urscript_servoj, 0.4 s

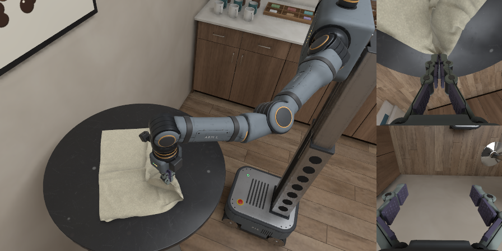R joints 3 143 112 142 -75 14, 403 -336 1417, 0 0 -100, 0 100 0, 106. L joints 38 63 48 49 -105 123, 415 683 1199, -1 -6 -100, -34 -94 6, 1. Torso joints 942. Camera 223 1088 1908, 22 -65 -73, -93 -38 5
servoj([0.0592, 2.5028, 1.9619, 2.4784, -1.3160, 0.2367]) # right
rq_move(0) # right
servoj([0.6649, 1.1055, 0.8356, 0.8467, -1.8365, 2.1408]) # left
rq_move(252) # left
set_torso([0.942])

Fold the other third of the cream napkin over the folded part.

servoj([0.5970, 1.0921, 0.7429, 0.7872, -1.4547, 1.9986]) # left
rq_move(255) # left
